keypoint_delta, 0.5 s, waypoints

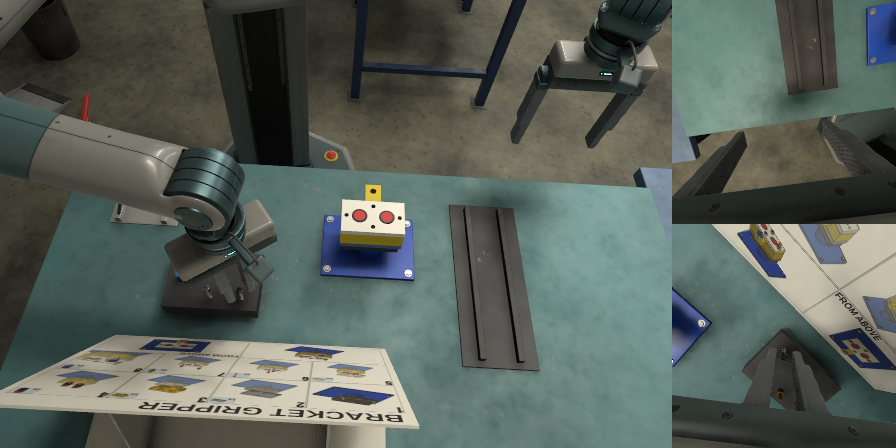R -124 683 293, 0 100 0, -83 0 -55, 22. L 374 591 525, 0 100 0, -100 0 5, 112. Base. Camera 756, 3 86 51, 100 -3 0

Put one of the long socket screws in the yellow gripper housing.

R500501500482500488519500512 L500500500500500500500499500 B500500500
